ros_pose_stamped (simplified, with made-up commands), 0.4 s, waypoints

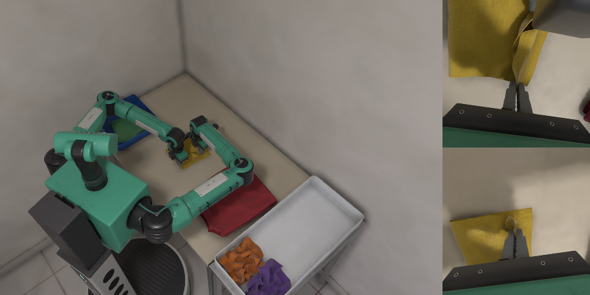R 617 -46 30, -1 0 -100, -30 -95 0, 3. L 494 1 30, 0 0 -100, -31 -95 0, 4. Base. Camera -299 -758 1543, 52 33 -79, 54 -84 0
right_pose: {position: {x: 0.6175, y: -0.0464, z: 0.0302}, orientation: {x: 0.988, y: -0.152, z: -0.003, w: 0.001}}
right_gripper: {position: 0.0028}
left_pose: {position: {x: 0.4940, y: 0.0014, z: 0.0301}, orientation: {x: 0.988, y: -0.156, z: -0.002, w: 0.002}}
left_gripper: {position: 0.0044}
base: {forward: 0.0000, left: 0.0000, turn_left: 0.000}

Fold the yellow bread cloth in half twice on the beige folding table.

right_pose: {position: {x: 0.6176, y: -0.0468, z: 0.0302}, orientation: {x: 0.988, y: -0.152, z: -0.003, w: 0.001}}
right_gripper: {position: 0.0144}
left_pose: {position: {x: 0.4937, y: 0.0013, z: 0.0304}, orientation: {x: 0.988, y: -0.156, z: -0.002, w: 0.002}}
left_gripper: {position: 0.0143}
base: {forward: 0.0000, left: 0.0001, turn_left: 0.000}
